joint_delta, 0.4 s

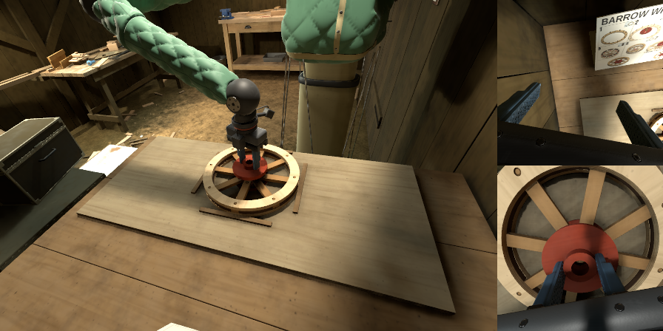R joints 87 39 -116 119 -107 67 -81, 606 -114 83, 0 0 -100, 26 97 0, 43. L joints 120 -23 128 82 66 63 119, 947 375 431, 20 2 -98, -24 -97 -7, 110. Torso joints 870. Camera 1092 141 531, -68 -36 -64, -40 91 -9

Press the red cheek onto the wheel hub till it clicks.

R497499499497497498500491
